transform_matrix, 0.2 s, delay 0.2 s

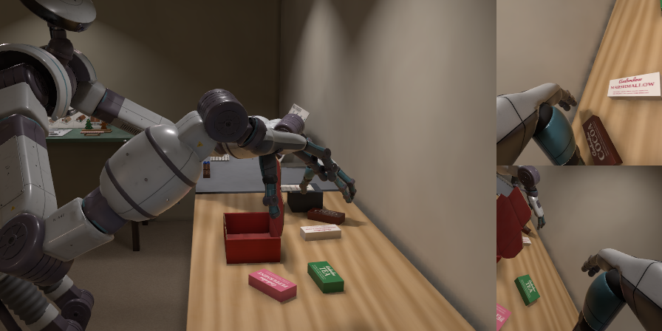R 723 -544 273, 39 -5 -92, 79 52 31, 119, tips 21 -21 147, 30 138 149, 6 138 150. L 936 13 96, 20 28 -94, -80 60 1, 119, tips 21 22 147, 30 -138 149, 6 -138 150. Base. Camera 499 -1501 566, 11 97 -23, 99 -12 0
right matrix: -0.466 0.793 0.392 0.723 0.850 0.525 -0.050 -0.544 -0.245 0.309 -0.919 0.273; gripper: 0.119; thumb: 0.021 -0.021 0.147; index: 0.030 0.138 0.149; middle: 0.006 0.138 0.150
left matrix: -0.569 -0.797 0.203 0.936 -0.748 0.604 0.275 0.013 -0.342 0.005 -0.940 0.096; gripper: 0.119; thumb: 0.021 0.022 0.147; index: 0.030 -0.138 0.149; middle: 0.006 -0.138 0.150
base: 0.000 0.000 0.000

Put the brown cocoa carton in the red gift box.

right matrix: -0.607 0.697 0.383 0.724 0.740 0.671 -0.048 -0.528 -0.290 0.254 -0.923 0.256; thumb: 0.021 -0.022 0.147
left matrix: -0.569 -0.797 0.203 0.940 -0.748 0.604 0.275 0.020 -0.342 0.005 -0.940 0.061; middle: 0.006 -0.139 0.150
